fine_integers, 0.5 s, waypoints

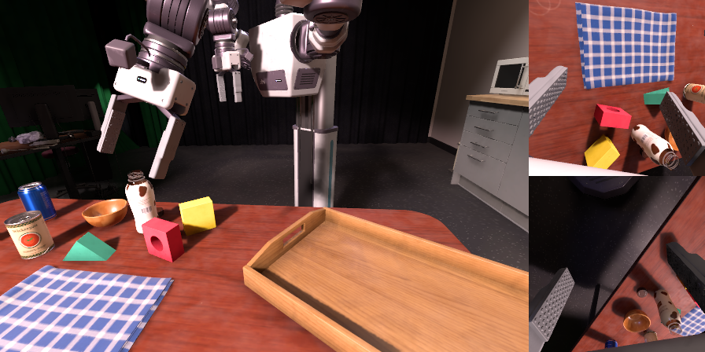R 309 4 334, 0 0 -100, 0 100 0, 104. L 682 379 279, 47 -3 -88, 45 -85 27, 104. Camera 719 794 373, -52 -77 -35, -82 58 -5
30920,408,33410,19,-31405,22,10399,68244,37934,27898,27915,7860,6884,10400

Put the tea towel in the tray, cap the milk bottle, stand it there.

30889,440,33416,23,-31412,-1,10400,73842,33050,28988,29616,6869,7712,10400
